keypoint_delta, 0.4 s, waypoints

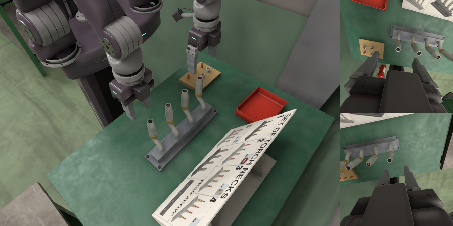R -107 468 366, -1 100 0, -67 -1 -74, 42. L 83 467 556, 0 100 0, -67 0 -74, 94. Base. Camera 1581, -4 80 60, 100 5 0

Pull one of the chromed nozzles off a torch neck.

R525547506502500501502500501 L500500500 B500500500
